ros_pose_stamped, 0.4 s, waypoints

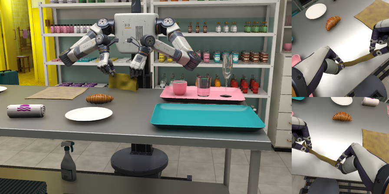R 436 -72 994, -23 40 -89, 91 -23 -34, 0, tips 15 32 124, 17 47 124, 6 45 62, -10 43 55, -22 42 51. L 467 56 994, -39 -25 -88, -91 23 34, 0, tips 16 -40 124, 17 -53 126, 6 -45 63, -10 -43 56, -22 -42 51. Base. Camera 2134 417 1288, -96 -16 -24, -17 99 -1
right_pose: {position: {x: 0.4358, y: -0.0720, z: 0.9936}, orientation: {x: -0.782, y: -0.575, z: -0.029, w: 0.237}}
right_gripper: {position: 0.0000}
right_thumb: {thumb_x: 0.0154, thumb_y: 0.0323, thumb_z: 0.1239}
right_index: {index_x: 0.0174, index_y: 0.0471, index_z: 0.1243}
right_middle: {middle_x: 0.0064, middle_y: 0.0454, middle_z: 0.0620}
right_ring: {ring_x: -0.0099, ring_y: 0.0433, ring_z: 0.0554}
right_little: {little_x: -0.0218, little_y: 0.0418, little_z: 0.0506}
left_pose: {position: {x: 0.4666, y: 0.0557, z: 0.9937}, orientation: {x: 0.619, y: -0.748, z: -0.028, w: 0.238}}
left_gripper: {position: 0.0000}
left_thumb: {thumb_x: 0.0164, thumb_y: -0.0396, thumb_z: 0.1241}
left_index: {index_x: 0.0165, index_y: -0.0530, index_z: 0.1261}
left_middle: {middle_x: 0.0063, middle_y: -0.0452, middle_z: 0.0625}
left_ring: {ring_x: -0.0101, ring_y: -0.0428, ring_z: 0.0559}
left_little: {little_x: -0.0218, little_y: -0.0422, little_z: 0.0508}
base: {forward: 0.0000, left: 0.0000, turn_left: 0.000}

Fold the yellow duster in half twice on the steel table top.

right_pose: {position: {x: 0.4733, y: -0.0823, z: 0.9515}, orientation: {x: -0.782, y: -0.573, z: -0.026, w: 0.242}}
right_thumb: {thumb_x: 0.0166, thumb_y: 0.0481, thumb_z: 0.1190}
right_index: {index_x: 0.0206, index_y: 0.0303, index_z: 0.1160}
right_middle: {middle_x: 0.0064, middle_y: 0.0446, middle_z: 0.0630}
right_ring: {ring_x: -0.0100, ring_y: 0.0436, ring_z: 0.0552}
right_little: {little_x: -0.0215, little_y: 0.0418, little_z: 0.0506}
left_pose: {position: {x: 0.5040, y: 0.0459, z: 0.9523}, orientation: {x: 0.619, y: -0.746, z: -0.034, w: 0.244}}
left_gripper: {position: 0.0006}
left_thumb: {thumb_x: 0.0196, thumb_y: -0.0750, thumb_z: 0.1047}
left_index: {index_x: 0.0243, index_y: -0.0151, index_z: 0.1032}
left_middle: {middle_x: 0.0063, middle_y: -0.0444, middle_z: 0.0632}
left_ring: {ring_x: -0.0097, ring_y: -0.0415, ring_z: 0.0573}
left_little: {little_x: -0.0213, little_y: -0.0417, little_z: 0.0513}
base: {forward: 0.0000, left: -0.0002, turn_left: 0.000}
